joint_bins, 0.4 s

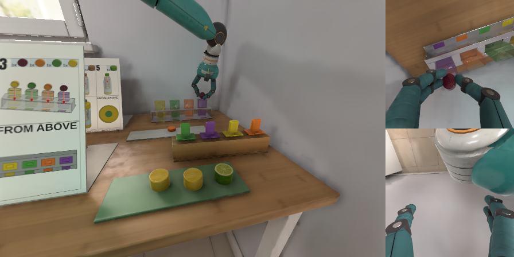R joints 161 -4 48 135 22 103 -7, 132 -310 431, 20 -9 -97, 44 90 1, 126, tips 0 -75 146, 12 74 147, -12 74 147. L joints 117 81 -114 78 -94 68 157, 579 532 114, 12 39 -91, -69 69 21, 17, tips 0 18 145, 12 -13 145, -12 -19 147. Torso joints 412. Base. Head 52 24. Camera 157 72 215, 57 72 -41, 78 -62 0

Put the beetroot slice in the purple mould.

128 127 128 128 128 128 128 255 128 128 128 128 128 128 128 128 128 125 128 128 130 125 124 131 2 128 126 127 128 128 128 128 129 127 128 128 128 128 128 128
